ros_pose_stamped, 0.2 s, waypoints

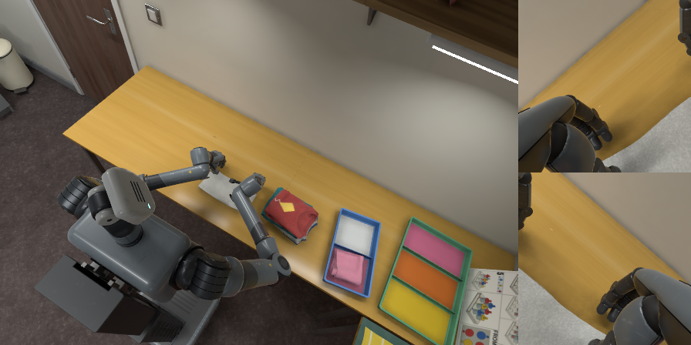R 579 -109 856, -7 1 -100, 99 8 -7, 32, tips 17 22 124, 26 71 125, 6 71 124, -15 72 121. L 579 92 854, -7 -2 -100, -100 7 7, 31, tips 17 -23 124, 26 -71 125, 6 -71 124, -15 -71 121. Base. Camera -33 -331 2115, 48 16 -86, 49 -86 11
right_pose: {position: {x: 0.5790, y: -0.1094, z: 0.8562}, orientation: {x: -0.679, y: -0.733, z: 0.020, w: 0.029}}
right_gripper: {position: 0.0322}
right_thumb: {thumb_x: 0.0169, thumb_y: 0.0225, thumb_z: 0.1236}
right_index: {index_x: 0.0257, index_y: 0.0709, index_z: 0.1249}
right_middle: {middle_x: 0.0056, middle_y: 0.0714, middle_z: 0.1241}
right_ring: {ring_x: -0.0148, ring_y: 0.0716, ring_z: 0.1211}
left_pose: {position: {x: 0.5790, y: 0.0919, z: 0.8544}, orientation: {x: 0.683, y: -0.729, z: -0.019, w: 0.032}}
left_gripper: {position: 0.0312}
left_thumb: {thumb_x: 0.0171, thumb_y: -0.0232, thumb_z: 0.1235}
left_index: {index_x: 0.0257, index_y: -0.0709, index_z: 0.1246}
left_middle: {middle_x: 0.0056, middle_y: -0.0708, middle_z: 0.1242}
left_ring: {ring_x: -0.0147, ring_y: -0.0710, ring_z: 0.1207}
base: {forward: 0.0000, left: 0.0000, turn_left: 0.000}

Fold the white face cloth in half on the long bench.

right_pose: {position: {x: 0.5785, y: -0.1096, z: 0.8466}, orientation: {x: -0.678, y: -0.734, z: 0.020, w: 0.030}}
right_gripper: {position: 0.0325}
right_thumb: {thumb_x: 0.0165, thumb_y: 0.0220, thumb_z: 0.1235}
right_index: {index_x: 0.0256, index_y: 0.0708, index_z: 0.1242}
right_middle: {middle_x: 0.0056, middle_y: 0.0708, middle_z: 0.1238}
right_ring: {ring_x: -0.0150, ring_y: 0.0718, ring_z: 0.1212}
left_pose: {position: {x: 0.5787, y: 0.0919, z: 0.8452}, orientation: {x: 0.683, y: -0.729, z: -0.019, w: 0.032}}
left_gripper: {position: 0.0314}
left_thumb: {thumb_x: 0.0172, thumb_y: -0.0228, thumb_z: 0.1236}
left_index: {index_x: 0.0256, index_y: -0.0707, index_z: 0.1241}
left_middle: {middle_x: 0.0056, middle_y: -0.0702, middle_z: 0.1237}
left_ring: {ring_x: -0.0150, ring_y: -0.0715, ring_z: 0.1207}
